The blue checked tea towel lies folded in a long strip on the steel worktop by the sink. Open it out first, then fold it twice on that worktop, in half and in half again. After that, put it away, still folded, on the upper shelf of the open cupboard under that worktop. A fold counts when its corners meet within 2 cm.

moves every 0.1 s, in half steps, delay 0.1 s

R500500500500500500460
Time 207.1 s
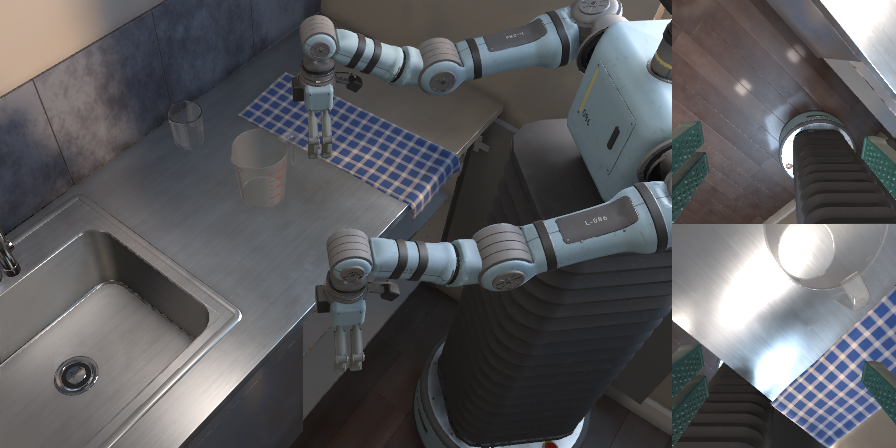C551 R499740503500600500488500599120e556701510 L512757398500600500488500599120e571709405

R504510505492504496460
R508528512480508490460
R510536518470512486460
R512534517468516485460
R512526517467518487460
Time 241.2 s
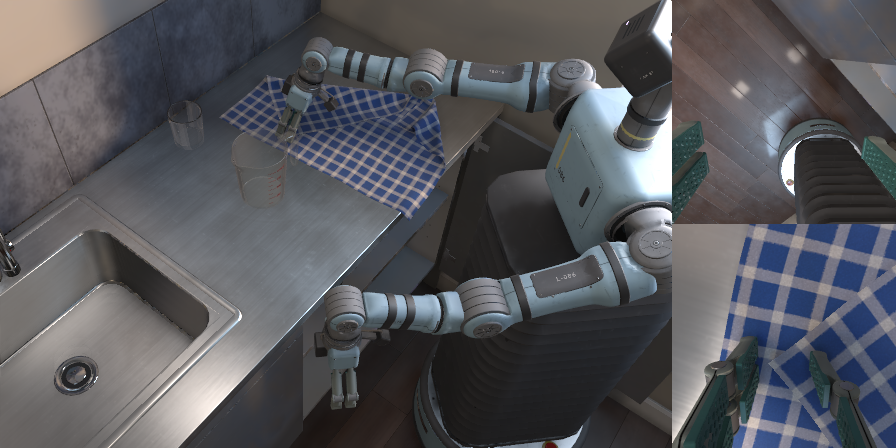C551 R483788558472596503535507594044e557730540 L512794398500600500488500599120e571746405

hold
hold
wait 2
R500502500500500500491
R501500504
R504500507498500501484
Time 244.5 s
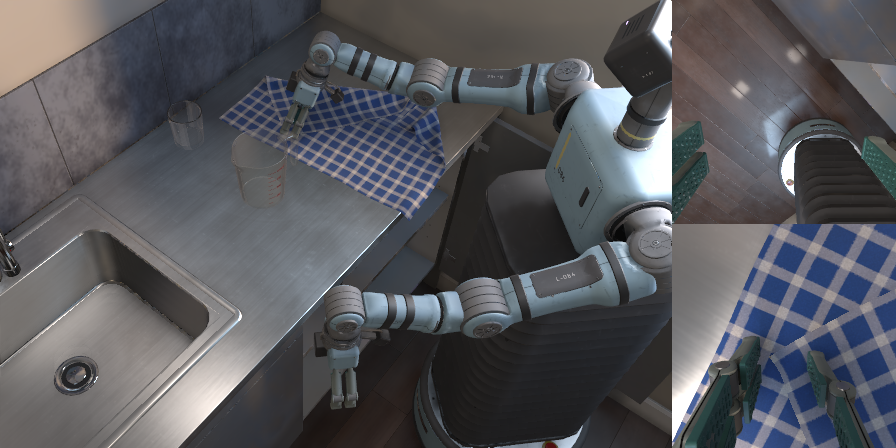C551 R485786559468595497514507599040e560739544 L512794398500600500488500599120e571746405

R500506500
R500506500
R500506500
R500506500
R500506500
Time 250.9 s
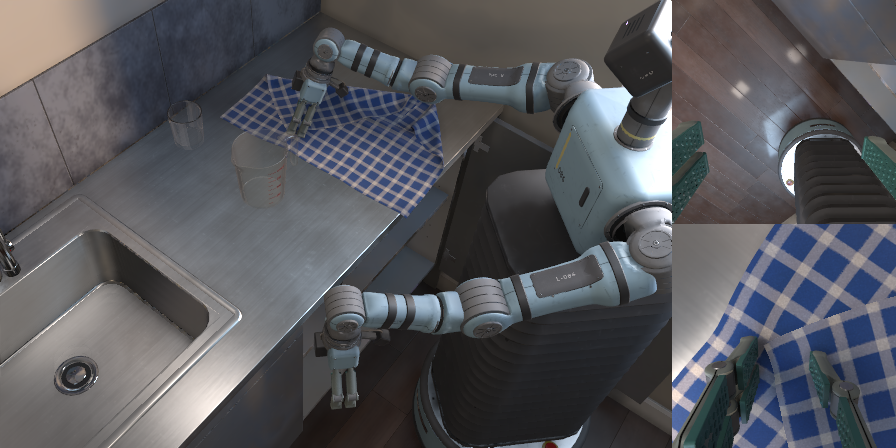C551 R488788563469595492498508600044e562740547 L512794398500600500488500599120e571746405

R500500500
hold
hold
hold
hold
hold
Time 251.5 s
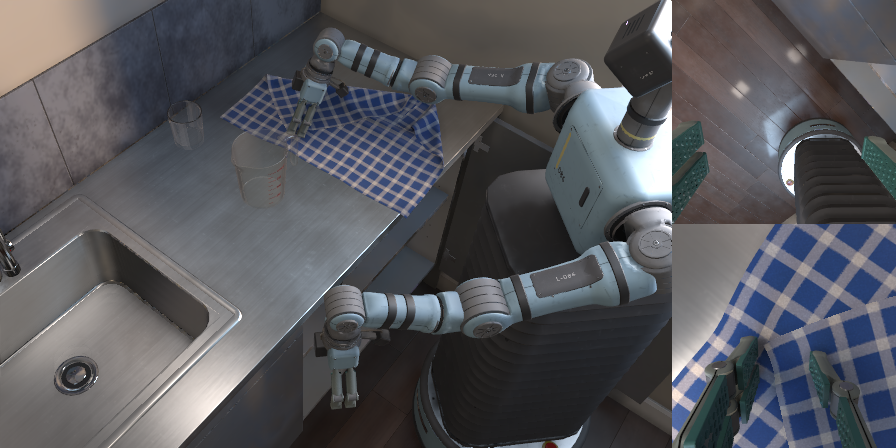C551 R488788563469595492498508600044e562740547 L512794398500600500488500599120e571746405

R501502502500500500491
R501502504
R501500508497500499490
R499500511494500500490
R500500513494500500490
R498500513496500499490
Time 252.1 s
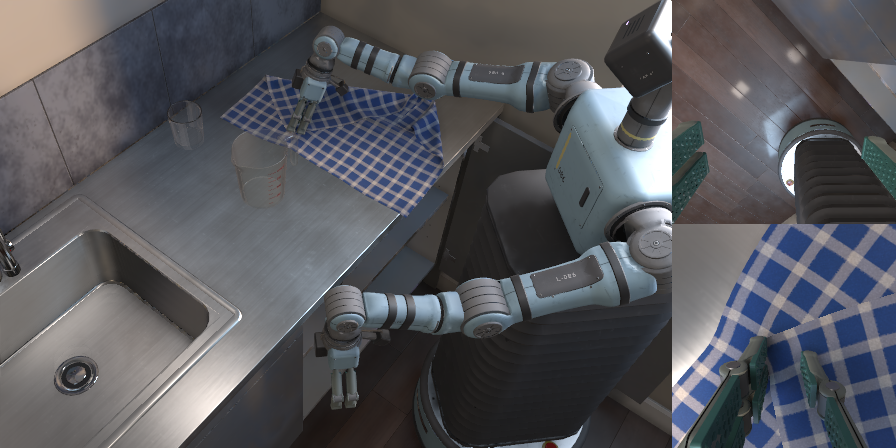C551 R488788564469595490497510599024e562737548 L512794398500600500488500599120e571746405

R501500510496500499490e487432500
R501498504498500501494e491454499
hold
R500500500
hold
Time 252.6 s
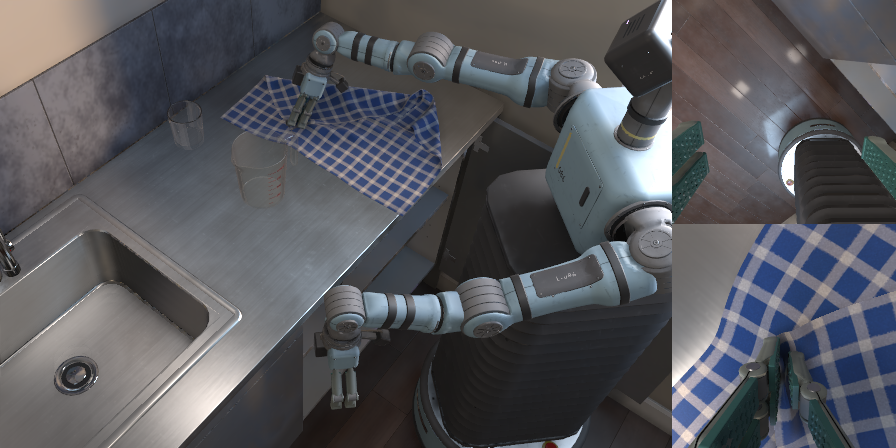C551 R488788566469594487497513599007e560726549 L512794398500600500488500599120e571745405

hold
hold
Re500516500
R500502500500500500505e503526501
R499502498e504528501
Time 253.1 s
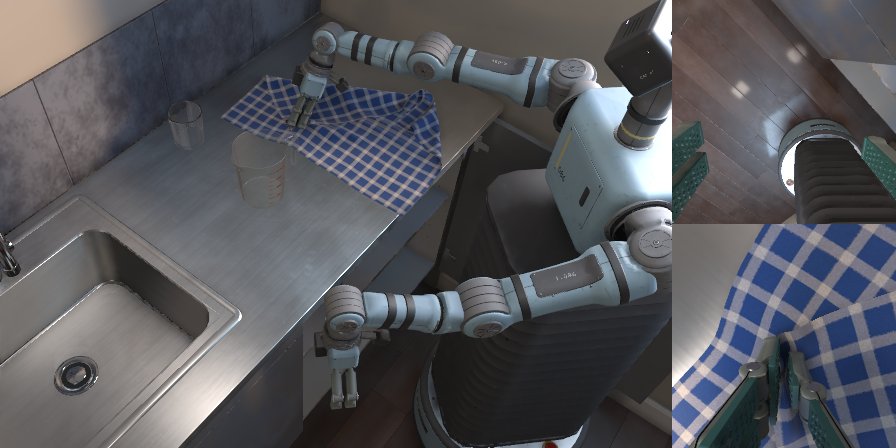C551 R488788566470594487497513599007e560726549 L512794398500600500488500599120e571745405

R501502496500500500511e504534501
R500500494504500499500
R501502491506500500505
R501500491506500500500
R501500491504498501505
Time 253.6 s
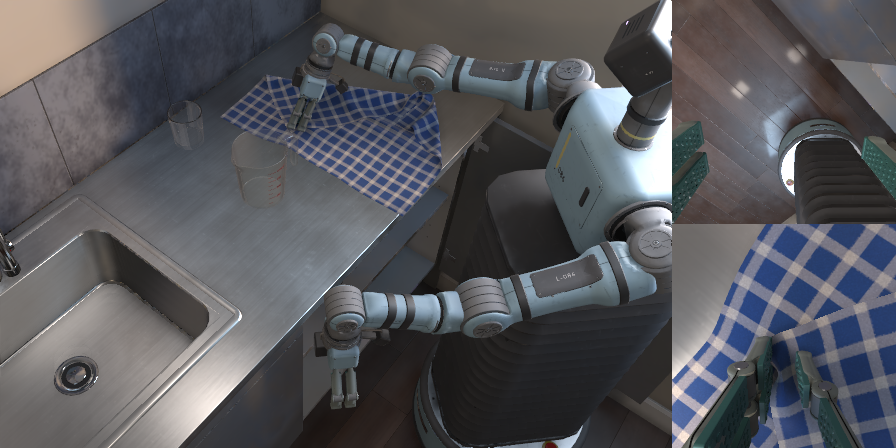C551 R488788565470595489498510599023e561735548 L512794398500600500488500599120e571746405

R501502491504498501500
R502502493503500501503
R500502494502500499500
hold
hold
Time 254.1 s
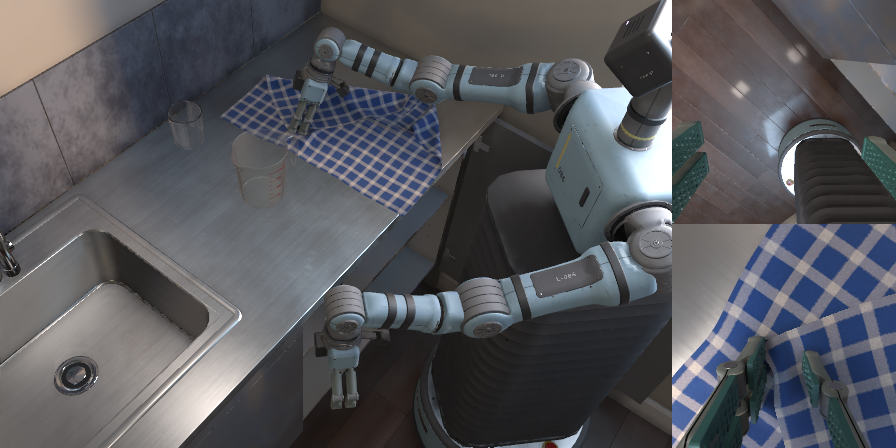C551 R489788563470595493497507600031e562740548 L512794398500600500488500599120e571746405

hold
hold
R501500502492500507500
R501498504485502511495
R502498506486502509500
R501500508489500504490
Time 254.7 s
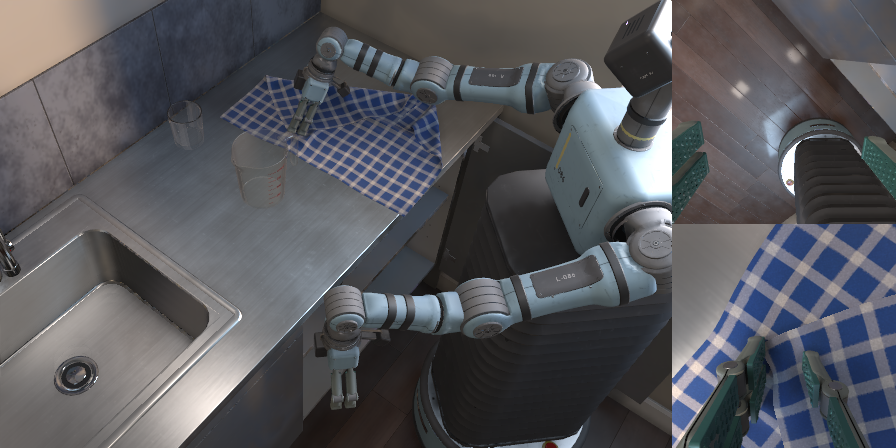C551 R489788563466593488497511599031e564742550 L512794398500600500488500599120e571746405

R501500508490498501496
R500498506492500501493
R500500506496500499500
R499500509497500499490
R499500509500500500495
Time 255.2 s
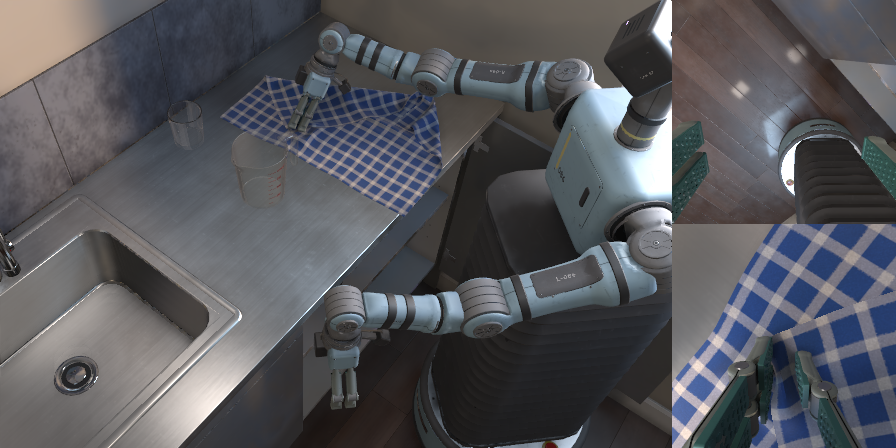C551 R489788565465592481497519598014e564738552 L512794398500600500488500599120e571746405

R500498506
R500498506500500500497
R500500506
R499500504
hold
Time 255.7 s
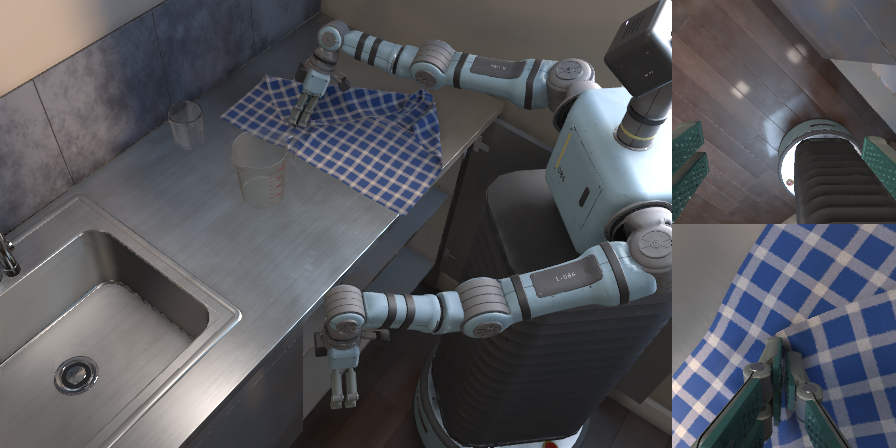C551 R488788567465592480496520598002e562733552 L512794398500600500488500599120e571746405

hold
hold
hold
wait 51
R508472527493506504500
R515446554486512509500
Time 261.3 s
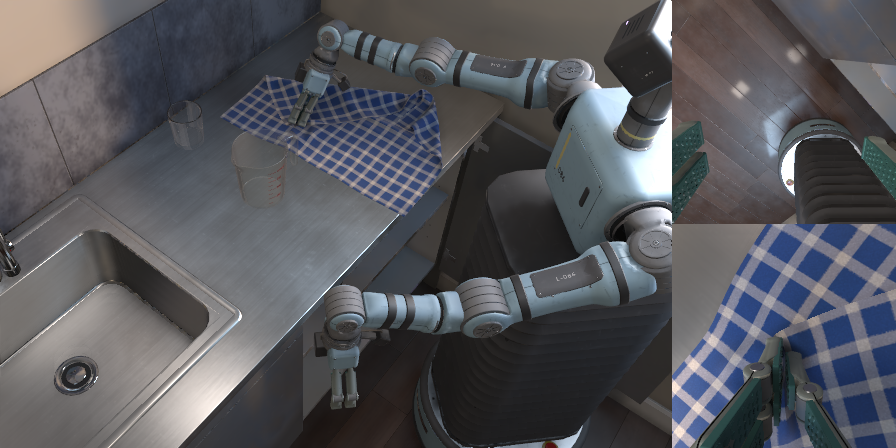C551 R488788567465592480497520598002e562732552 L512794398500600500488500599120e571746405

R521436567485512513500
R522436569486512515500
R521440567488512516500
R519442567490512516500
R517442568491512519500
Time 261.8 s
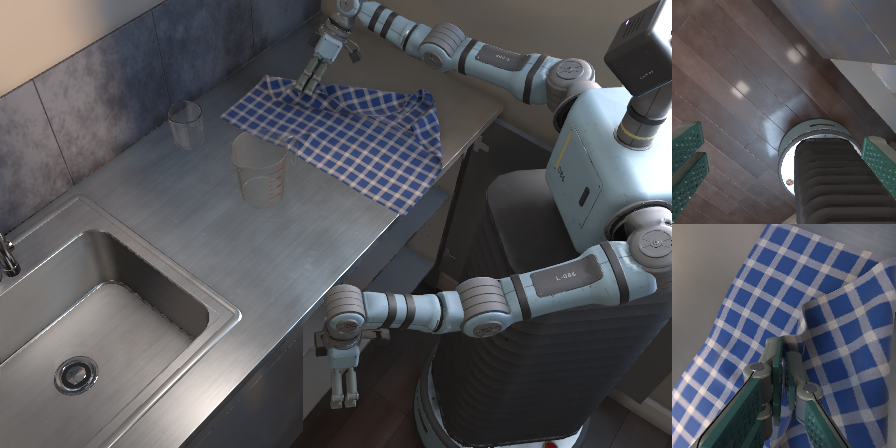C551 R493773583453584474504531595002e569729563 L512794398500600500488500599120e571746405

R517440566494514521500
R517442568496514522500
R515444569499514523500
R515456573501516523500
R516472577506520519500
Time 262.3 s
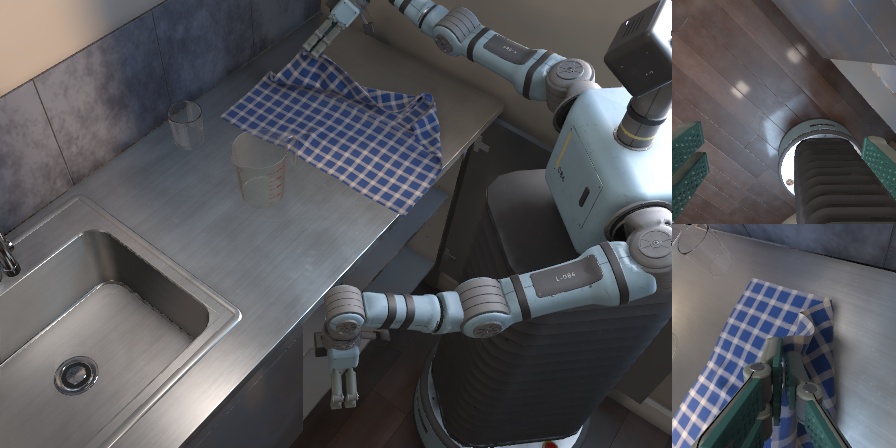C551 R497758601435572477509537593002e578726573 L512794398500600500488500599120e571746405

R516502577509522514500
R513532574511522509500
R512554570512522505500
R510564566513524502500
R512564563516526503500
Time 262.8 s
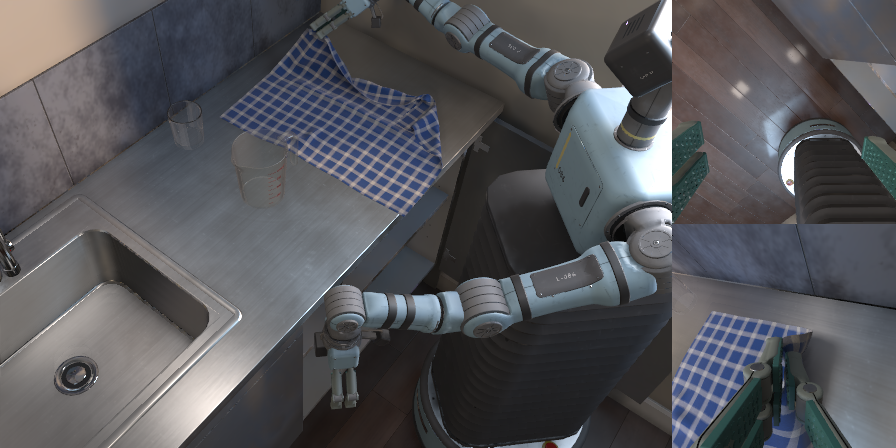C551 R501760620425565495521532592002e584728578 L512794398500600500488500599120e571746405

R512562565518528505500
R513558567519530507500
R510552566519532507500
R508546558521530508500
R506544553523530507500
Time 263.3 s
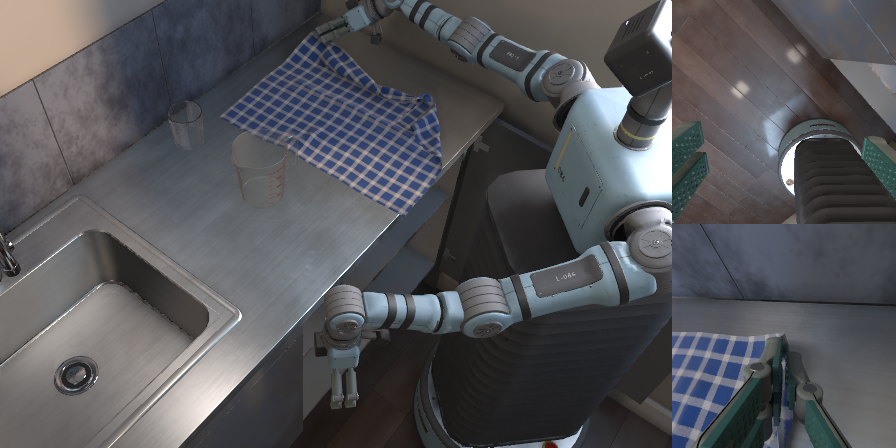C551 R505775637424561522542521588002e587736578 L512794398500600500488500599120e571746405

R505534542521526508500
R507528536519524507500
R508522527516518503500
R505514517513512502500
R502510508509508501500
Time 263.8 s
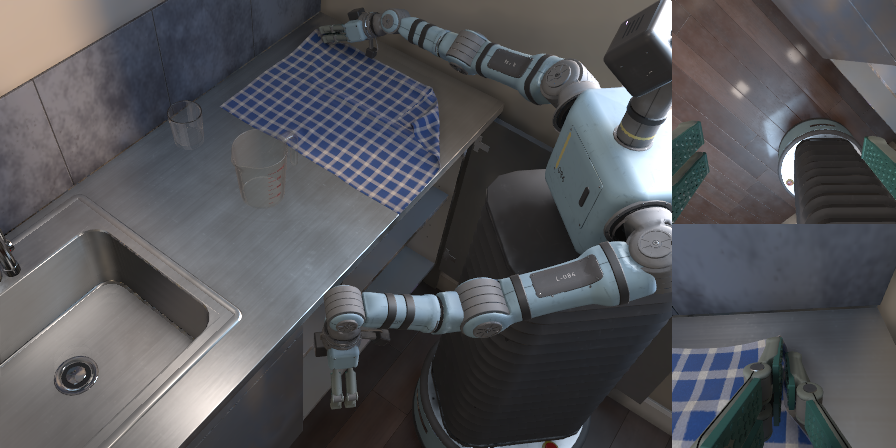C551 R507784648428550547559510580002e587743576 L512794398500600500488500599120e571746405

R501504502503504501510
hold
R500500500
hold
R500500500502500499510
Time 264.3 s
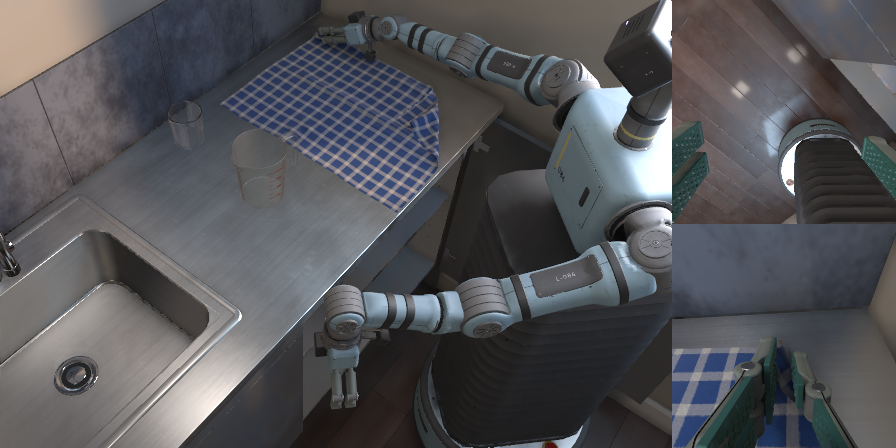C551 R507785649429548551562508578012e587744575 L512794398500600500488500599120e571746405

R504500507504504501500
R509498514505508503514
R511496515505508503500
R513494515
R513482508496496495500
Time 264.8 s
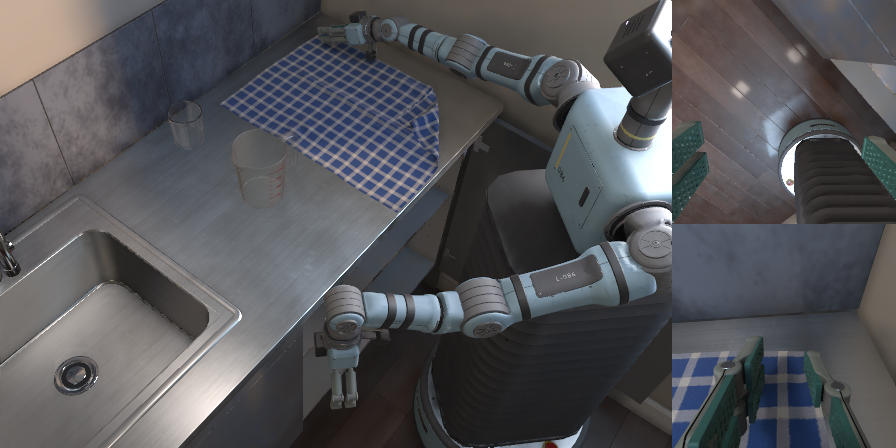C551 R508785651430546555565506576034e588745575 L512794398500600500488500599120e571746405

R511464501491488492500
R511448494490482488500
R512442492491480486500
R510458493493486490500
hold
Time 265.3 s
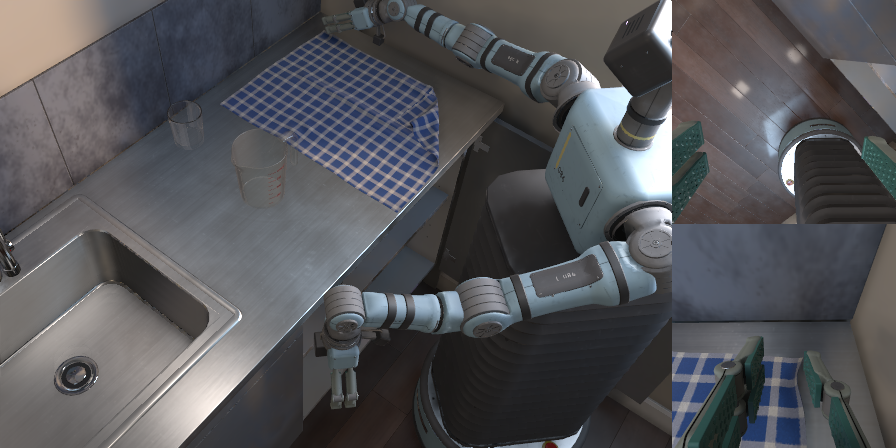C551 R511775652429554546557506582034e591739580 L512794398500600500488500599120e571746405

hold
R500500500
R500498500
R500492500e503494501 L500492500e500494500
R502480499e502482499 L502480499e500480500
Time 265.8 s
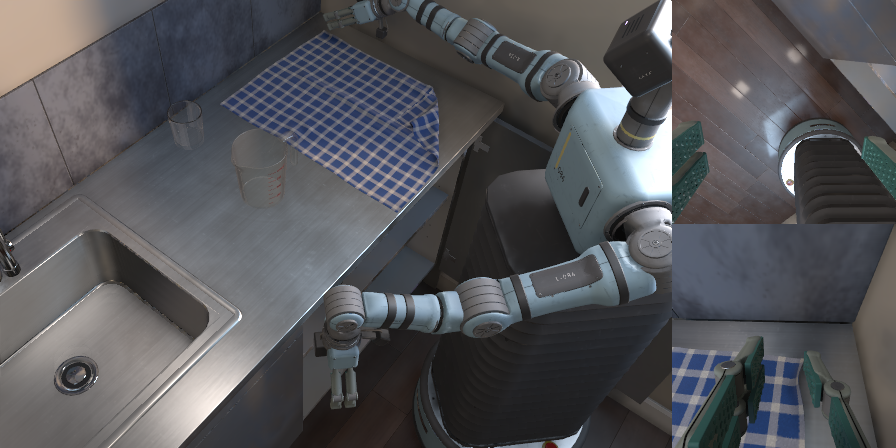C551 R512773651429556543555506583034e592738580 L512794398500600500488500599120e571746405

R502464499e502466499 L500466500e500466500
R502452499e503456501 L500454500e500456500
R501446497e505456503 L502446499e500454500
R499448498e503454501 L501448497e500454500
R500452500e500454500 L501454497e500454500
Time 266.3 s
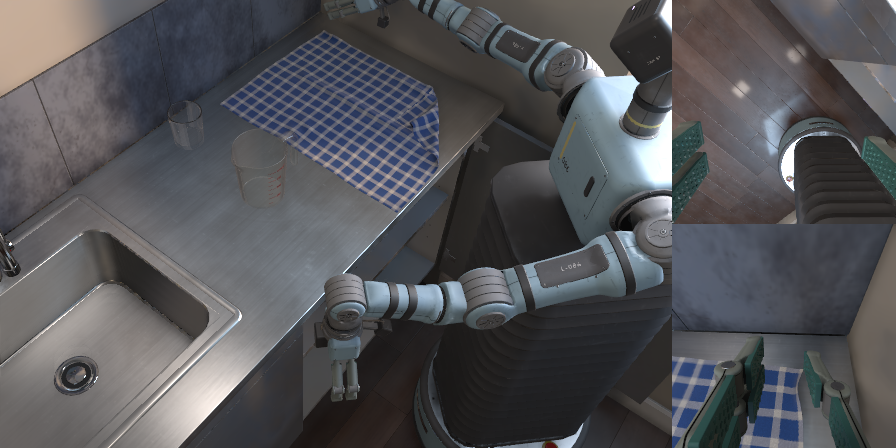C551 R512763651429556543555506583034e592729581 L512784398500600500488500599120e571737405

R500460500e499458498 L500460500e500456500
R500460500e500458500 L500460500e500458500
R499458498e500458500 L500458500e500458500
R500458500e500458500 L500458500e500458500
R502460499e500460500 L500460500e500460500
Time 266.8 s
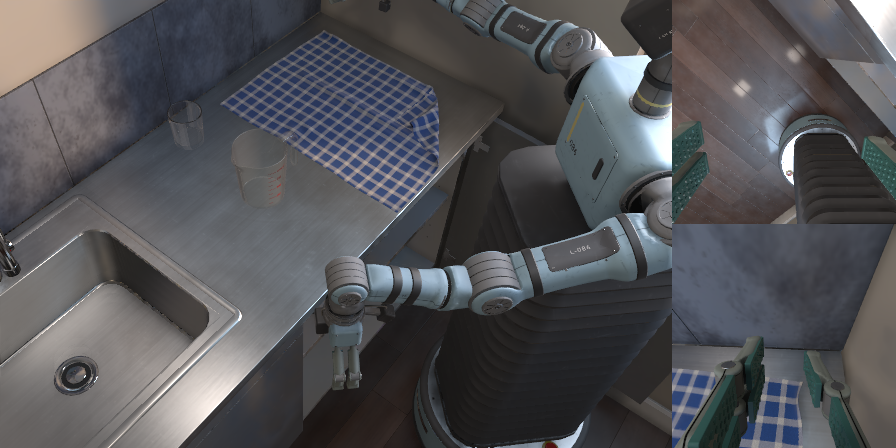C551 R512752651429556543555506583034e592718581 L512773398500600500488500599120e571726405

R499462498e500462500 L502462499e500462500
R500458500e502460499 L502460499e500460500
R500460500e500460500 L500462500e500460500
R502464499e500462500 L500464500e500462500
R499472498e497464499 L500472500e502464499
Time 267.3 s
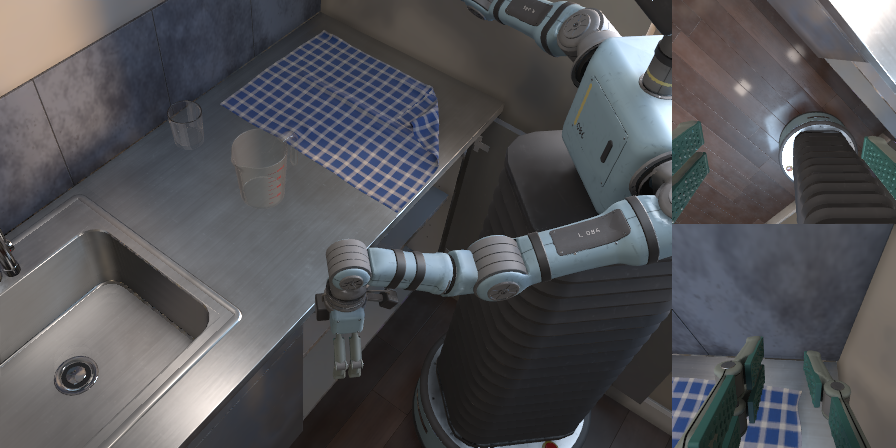C551 R512741651429556543555506583034e592707581 L512762398500600500488500599120e571715405

R500484500e497472497 L500484500e502474499
hold
hold
hold
hold
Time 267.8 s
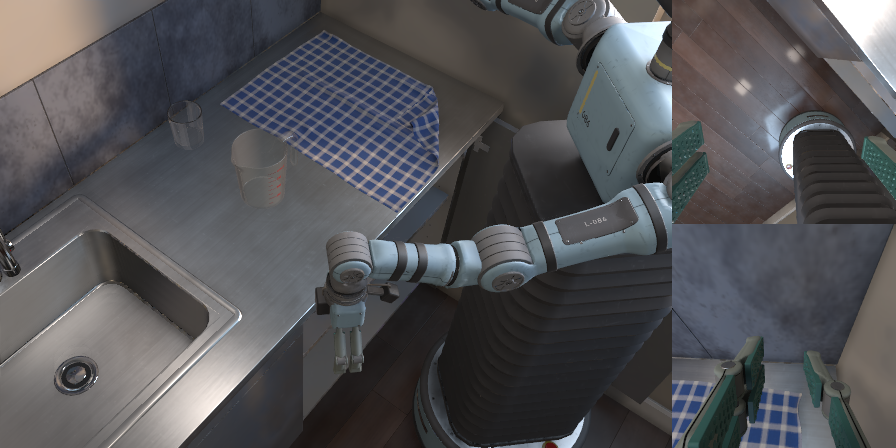C551 R512738651429556543555507583034e592702580 L512759398500600500488500599120e571710405

R503498497498500501504
R510502484485502498500
R518506471471504494500 L502498499
R524508463463506491500
R525510459461508489500
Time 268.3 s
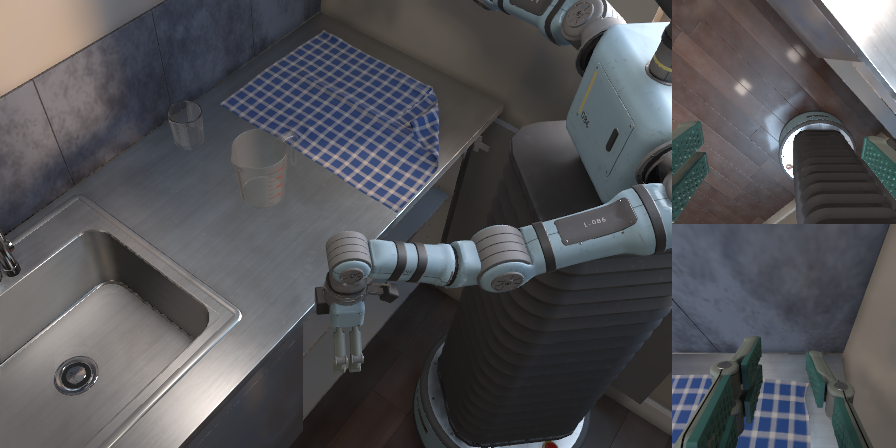C551 R514738648431561538557514581038e594703582 L512758398500600500488500599120e571710405

R526512456463510489500
R527514454465510488500
R529516453464512486500
R529518451465516484500
R529518451467518483500
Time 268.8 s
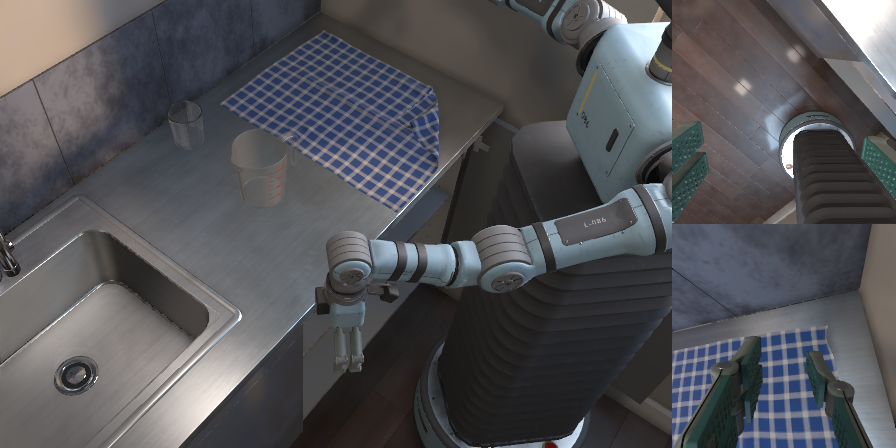C551 R520742637441577522567532567038e599702584 L512758398500600500488500599120e571710405

R530520449469520482500
R530522449471522480500
R530524449472524479500
R531524446475526481500
R531526446477528480500
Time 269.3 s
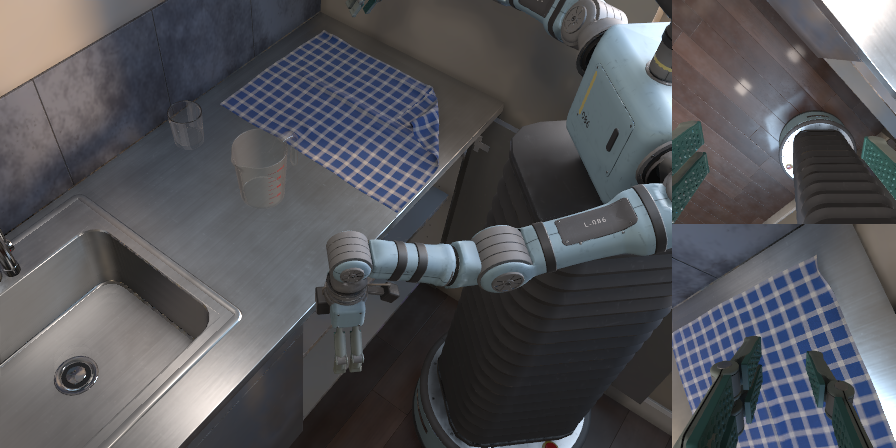C551 R527748625457589511583535544038e602702585 L512758398500600500488500599120e571710405

R532528448479528479500
R531530446479528479500
R533532444483530478500
R533534444485532480500
R533536444488532481500
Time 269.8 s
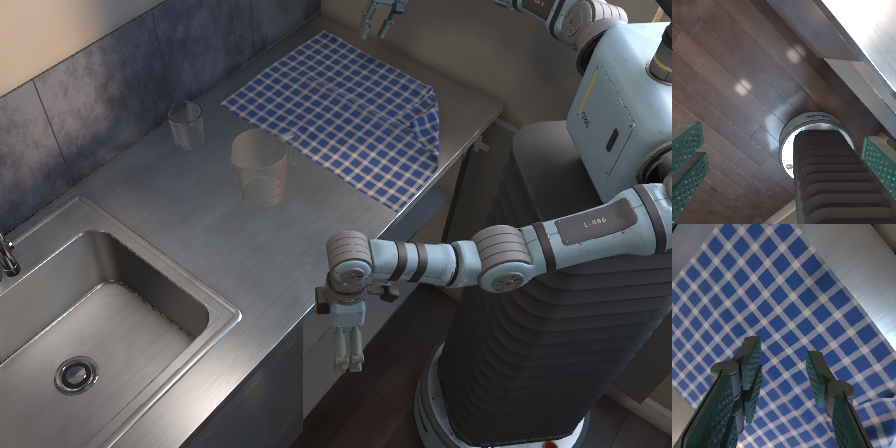C551 R535755611476597505596524514038e605705585 L512758398500600500488500599120e571710405

R535538439488534481500
R536540436490534480500
R536542436492536482500
R538546434493538485500
R538548434496538487500
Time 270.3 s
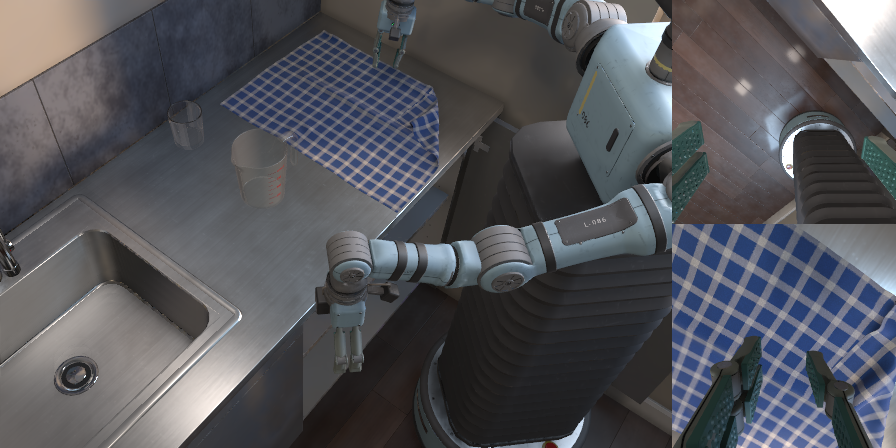C551 R544766595492600502598508482038e607710584 L512758398500600500488500599120e571710405

R540552433496538489500
R538554435497538490500
R536556436496538495500
R532554442497538499500
R518532465497524499500
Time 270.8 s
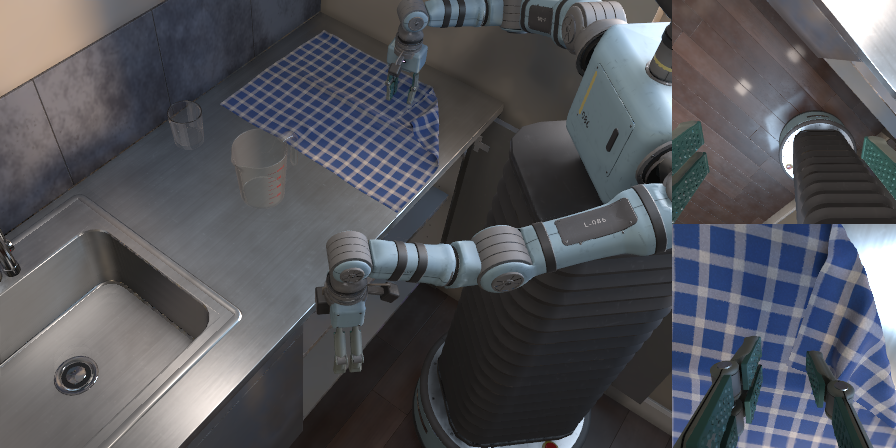C551 R553780579501600502587500450038e613719581 L512758398500600500488500599120e571710405

R506512486
hold
hold
R500500500500500500496
R503504501500504500500
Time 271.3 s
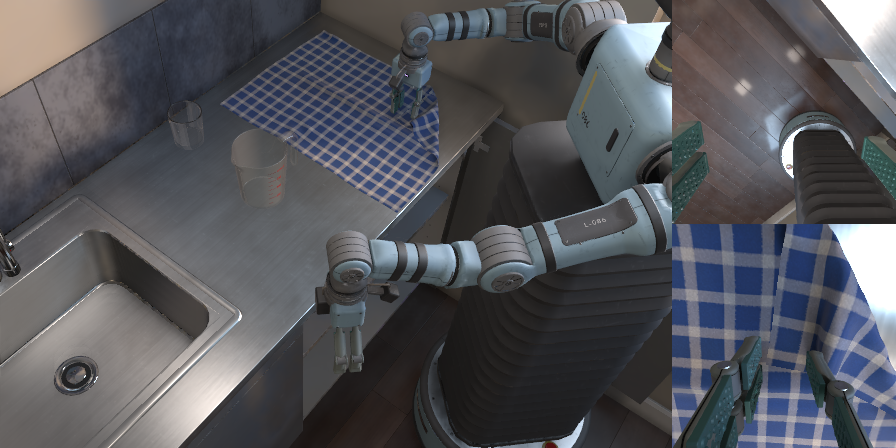C551 R555784574502600501581499441038e614722579 L512758398500600500488500599120e571710405

R503508503500508500500
R504510505500510500500
R502510506502510499500
R502510506502510499500
R502508506502510499500
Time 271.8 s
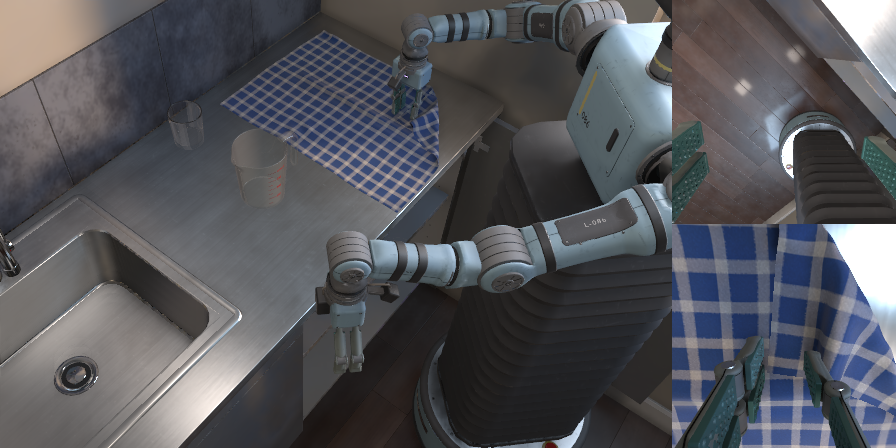C551 R556786575502600501577499436034e615723579 L512758398500600500488500599120e571710405

R502508506500510500500
R501508504500508500500
R503508501
R502508499
R500508500
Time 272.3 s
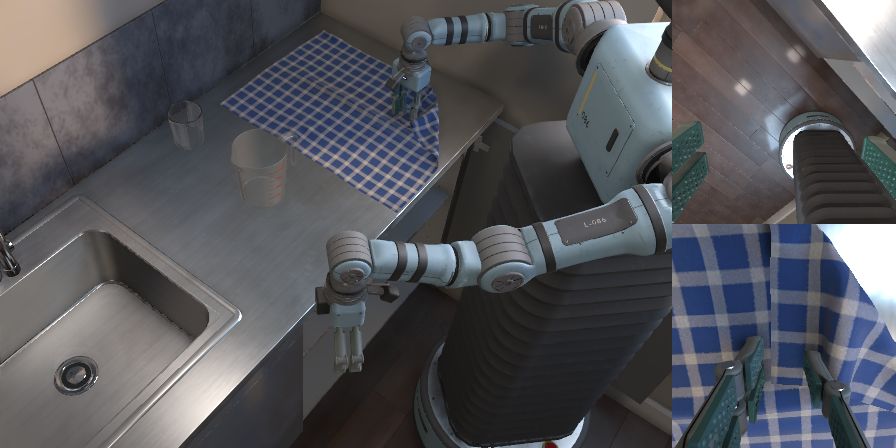C551 R556788576503600502572499430034e615725578 L512758398500600500488500599120e571710405

R500506500
R500500500
hold
hold
hold
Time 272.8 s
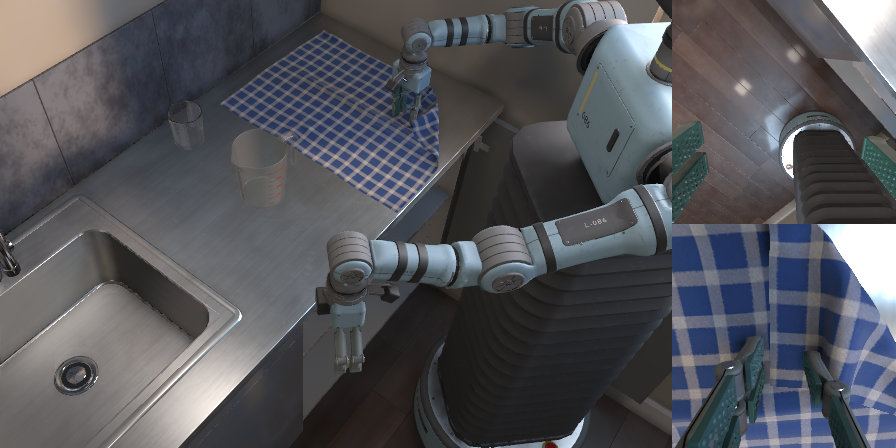C551 R556789576502600502572499431034e615725578 L512758398500600500488500599120e571710405

hold
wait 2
R500502500500502500495
R503502497
R505500496500500500490
R507502496
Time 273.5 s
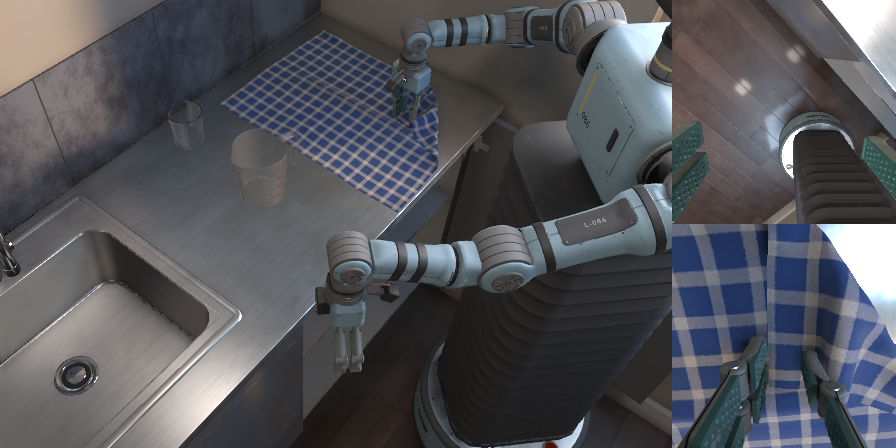C551 R556789576502600502571499430029e615725578 L512758398500600500488500599120e571710405

R506502494502500499494
R506500494506500500500
R506498494511500501494
R506498492511500503500
R506498492511500503497
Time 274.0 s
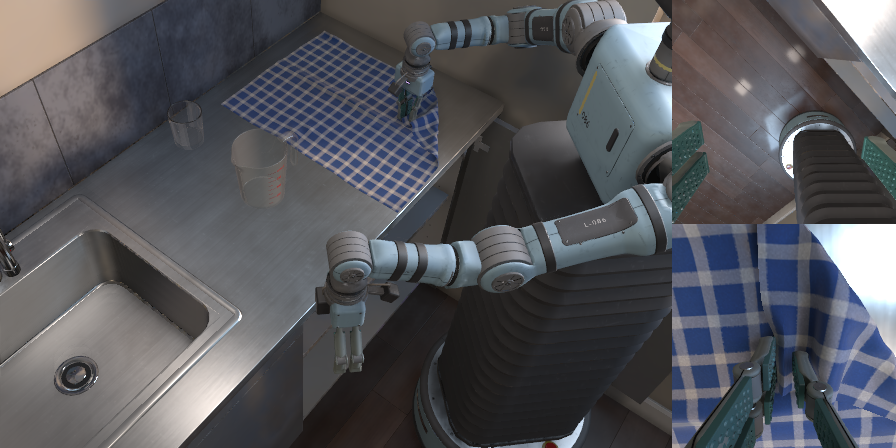C551 R558789575502600506572503430009e616726578 L512758398500600500488500599120e571710405

R506498492511500501500
R505496494510500497495
R503498495
R501500497
hold
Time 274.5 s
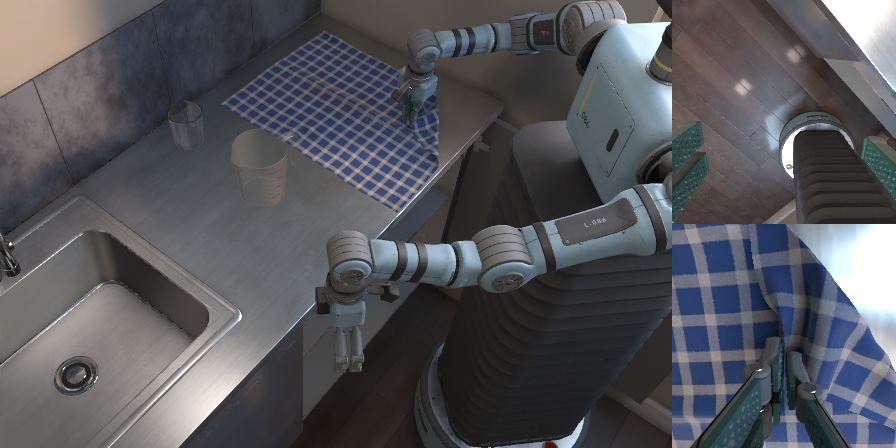C551 R559788573502599515572509431002e617729576 L512758398500600500488500599120e571710405

hold
hold
R503490503494488494500
R504480505489474487500
R504476507484468484500
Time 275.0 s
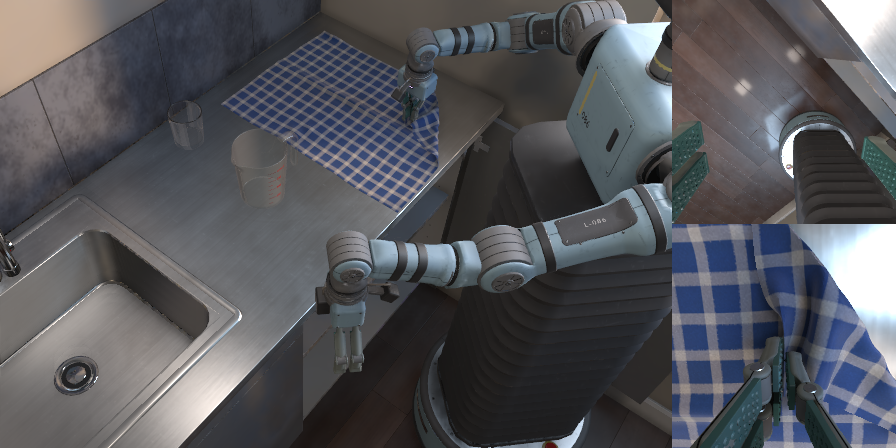C551 R560787573504599512576505435002e617728576 L512758398500600500488500599120e571710405

R505478509484470484500
R507478508483470485500
R509476508481470487500
R511476507479470488500
R511478507478470490500
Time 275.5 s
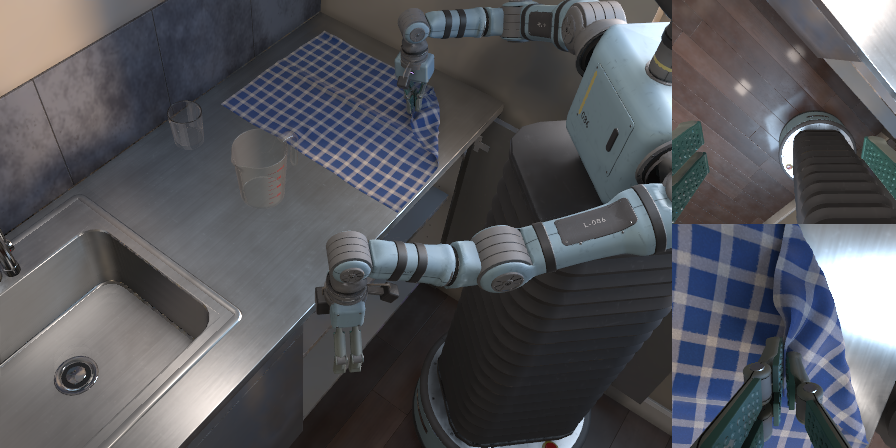C551 R561781575515599499590486459002e613722579 L512758398500600500488500599120e571710405

R513478507478470490500
R513480507477472493500
R514478506475472493500
R516478505473472494500
R516480505473472496500
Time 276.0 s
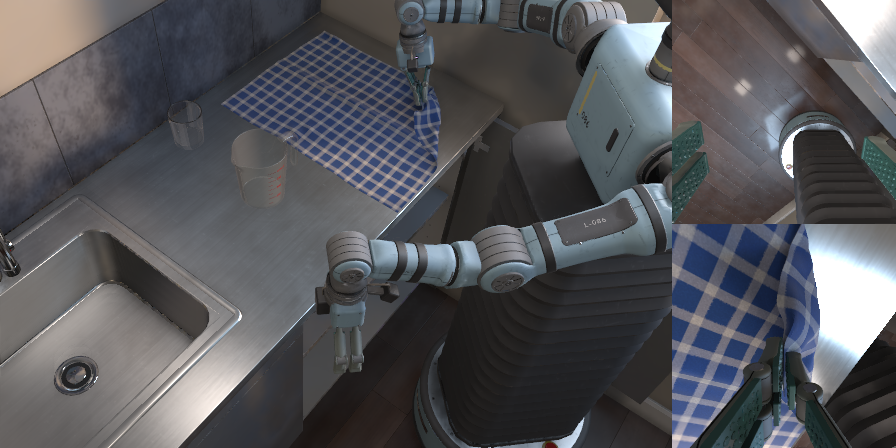C551 R565776577524595483596473489002e611717582 L512758398500600500488500599120e571710405

R518482505474474498500
R522482504474474498500
R524482503472474498500
R524482503471476501500
R526484502469476501500
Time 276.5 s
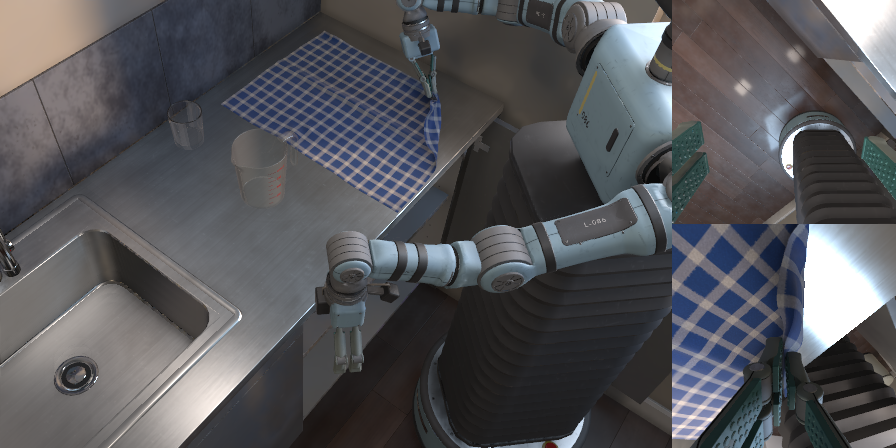C551 R570771578531589466595474519002e610714583 L512758398500600500488500599120e571710405

R524490503472476505500
R521494502473476507500
R522502504471478509500
R526510502472478511500
R530520501476474512500
